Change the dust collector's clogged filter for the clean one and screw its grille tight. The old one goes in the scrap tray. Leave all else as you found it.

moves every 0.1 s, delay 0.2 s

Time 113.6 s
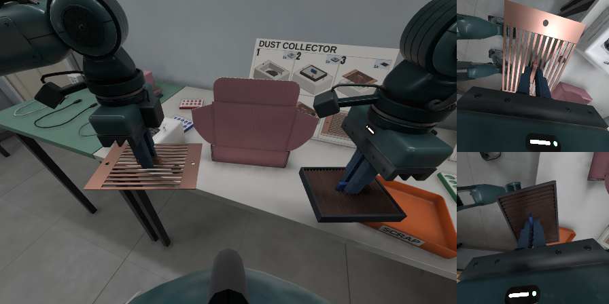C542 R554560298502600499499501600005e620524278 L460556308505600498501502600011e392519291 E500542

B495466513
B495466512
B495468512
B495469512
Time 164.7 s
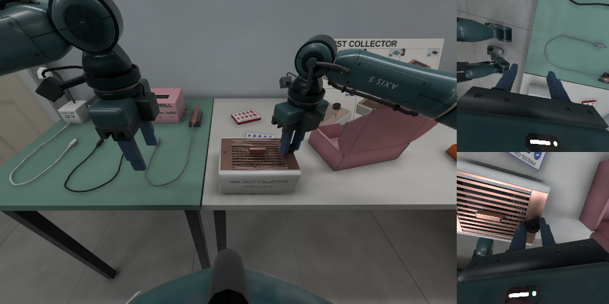C542 R542575340501600498593500536026e603532301 L457555318505600498503502600060e393520296 E500542

R499500500500539500500
R499500500500539500500
R499500500500539500500
R499500500500539500500
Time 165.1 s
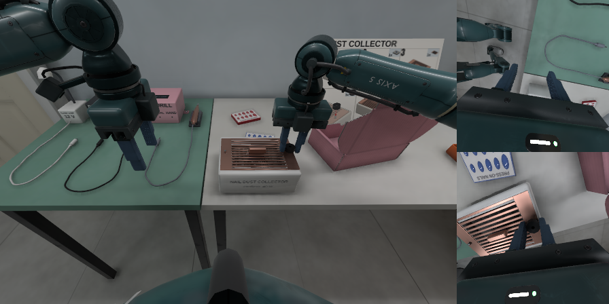C542 R541575340500600499598500480026e603532301 L457555318505600498503502600060e393520296 E500542

R499500500500539500500
R499500500500539500500
R499500500500539500500
R499500500501539500500
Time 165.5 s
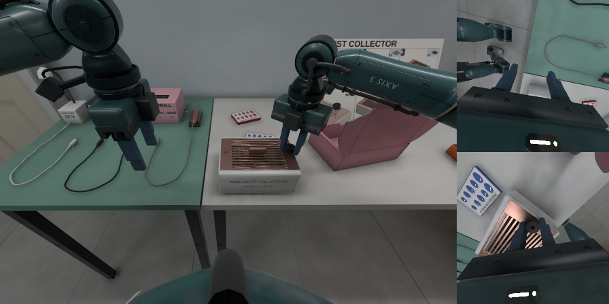C542 R540575341499600499571500430026e603532301 L457555318505600498503502600060e393520296 E500542

R499500500501540500500
R499500500500538501500
R499500500500526501500
hold
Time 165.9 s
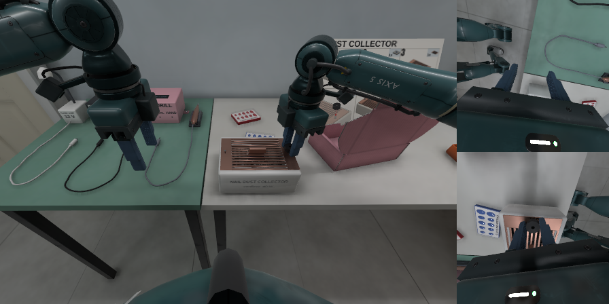C542 R539575342499600500521501402026e603531301 L457555318505600498503502600060e393520296 E500542

R499500500500502500500
hold
R500500500500500500515
hold
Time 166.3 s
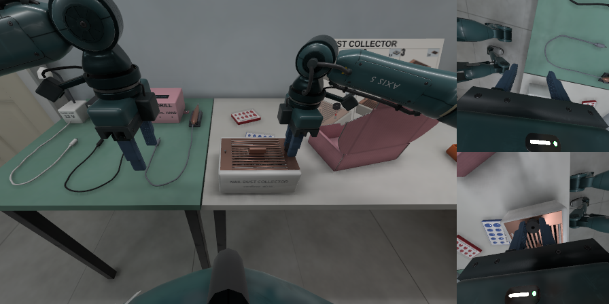C542 R539575342499600500498500400026e603531301 L457555318505600498503502600060e393520296 E500542

hold
hold
hold
hold
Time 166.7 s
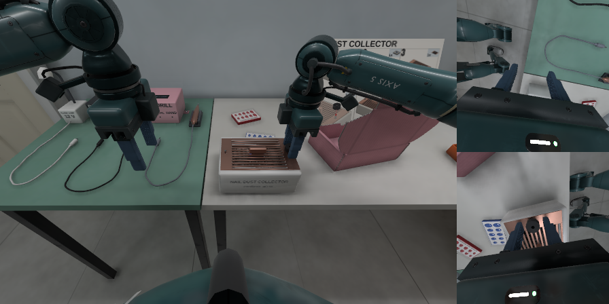C542 R539575342499600500498500400041e603531301 L457555318505600498503502600060e393520296 E500542

R500500500500491500500
R500500500500468500500
R500500500500448500500
R500500500500439500500
R499500500500438500500
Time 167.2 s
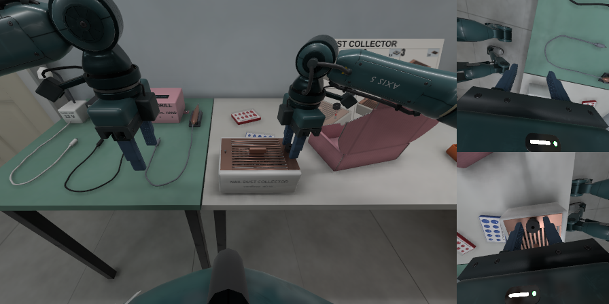C542 R539575342499600500517500402041e603532301 L457555318505600498503502600060e393520296 E500542

R499500500500439500500
R500500500500439500500
R500500500500439500500
R500500500500439500500
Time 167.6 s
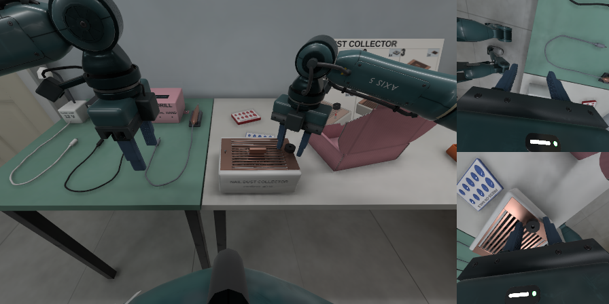C542 R540575340499600499588500452041e603533301 L457555318505600498503502600060e393520296 E500542

R500500500500439500500
R500500500500439500500
R500500500500438500500
R500500500500438500500
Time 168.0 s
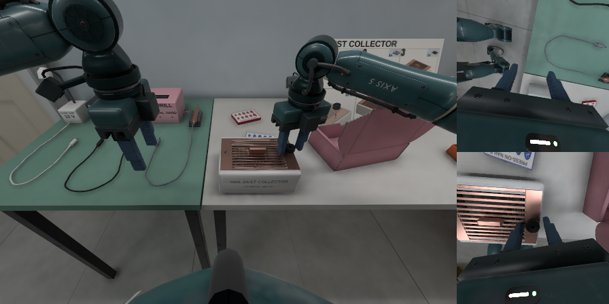C542 R542575340500600498592500538041e603534301 L457555318505600498503502600060e393520296 E500542

R500500500500439500500
R499500500500448500500
R499500500500471500500
R500500500500491500500
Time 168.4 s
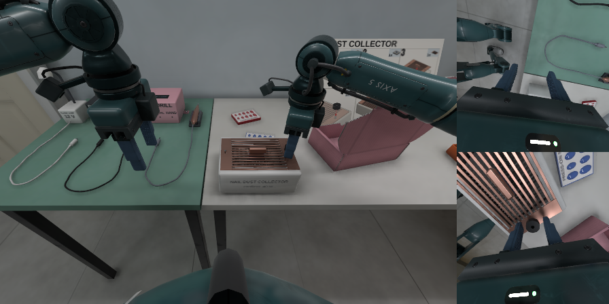C542 R544575342502600499528500596041e603535301 L457555318505600498503502600060e393520296 E500542

hold
hold
R500500500500500500500
hold
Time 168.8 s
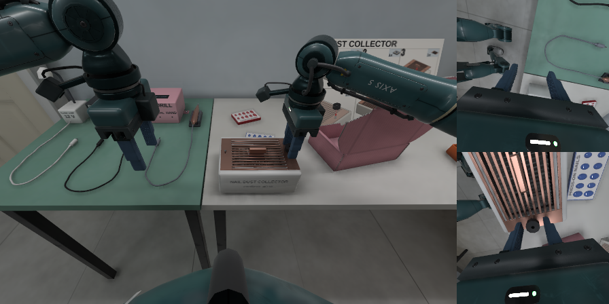C542 R544575342502600500502500600041e603535301 L457555318505600498503502600060e393520296 E500542

hold
R500500500500500500496
hold
R500500500500500500496
hold
R500500500500500500496
hold
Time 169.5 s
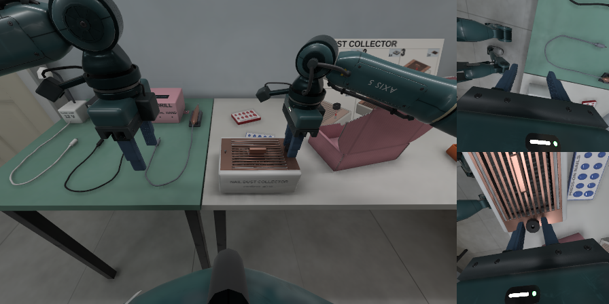C542 R544575342502600500502500600033e603535301 L457555318505600498503502600060e393520296 E500542

R500500500500500500496
hold
R500500500500500500496
hold
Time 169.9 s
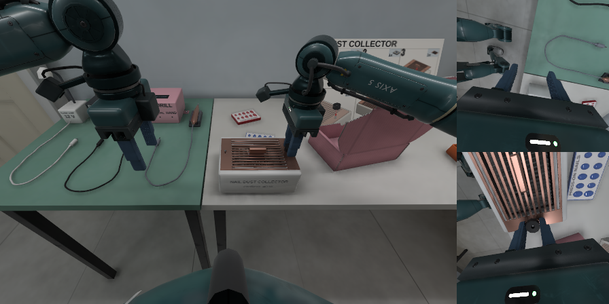C542 R544575342502600500502500600027e603535301 L457555318505600498503502600060e393520296 E500542

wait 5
R500500500500506500500
R500500500500522500500
R500500500500535500500
R500500500500540500500
R500500500500541500500
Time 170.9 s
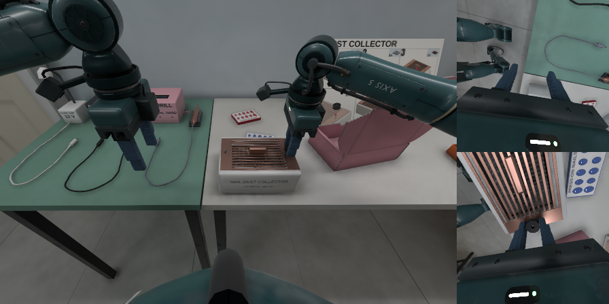C542 R544575342502600499522500597026e603535301 L457555318505600498503502600060e393520296 E500542

R500500500500541500500
R500500500501541500500
R500500500501541500500
R500500500500540500500
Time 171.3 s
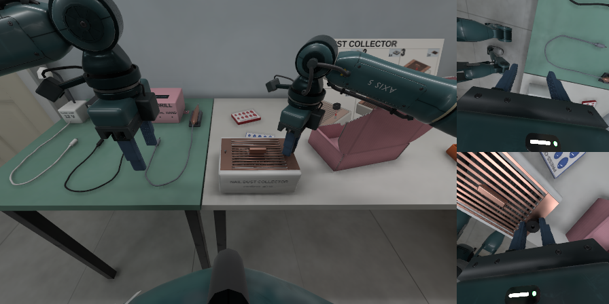C542 R543575341501600499568500573026e603535302 L457555318505600498503502600060e393520296 E500542

R500500500500541500500
R500500499500541500500
R500500499500541500500
R500500499500541500500
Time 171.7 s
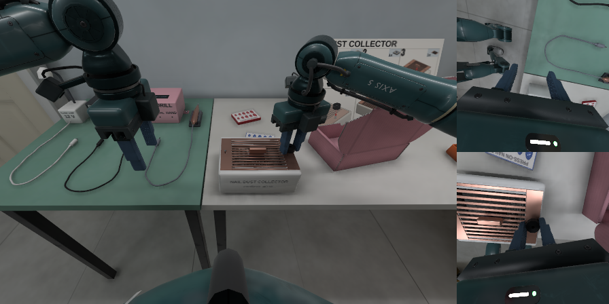C542 R542575340500600499598500522026e603535302 L457555318505600498503502600060e393520296 E500542

R500500500500540500500
R500500500500540500500
R500500500500541500500
R500500500500541500500
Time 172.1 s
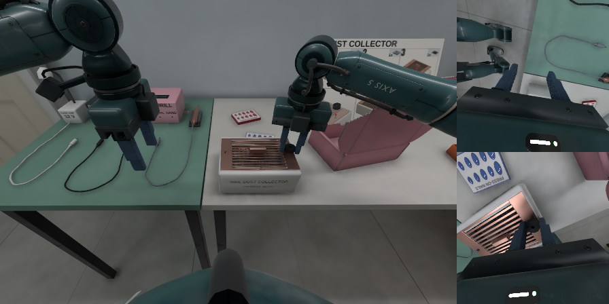C542 R541575340500600499593500463026e602535302 L457555318505600498503502600060e393520296 E500542

R500500500500541500500
R500500500500541500500
R500500500500540500500
R500500500500541500500
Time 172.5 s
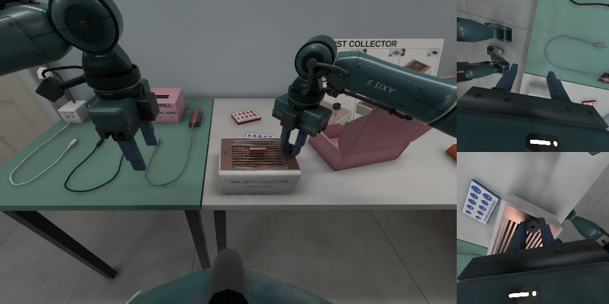C542 R539575341499600499550500413026e602535302 L457555318505600498503502600060e393520296 E500542

R500500500500535500500
R500500500500520500500
hold
hold
